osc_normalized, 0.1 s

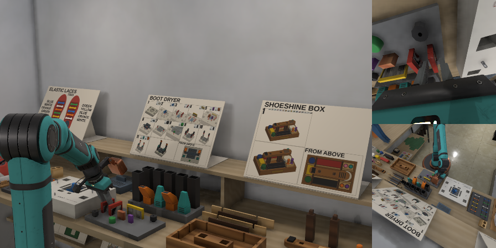R 638 86 836, 39 -17 -91, 39 92 0, 28. Camera -790 -626 1461, 95 25 -19, 26 -97 0

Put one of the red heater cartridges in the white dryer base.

[0.000, 0.000, 0.000, 0.000, 0.000, 0.000, 1.00]
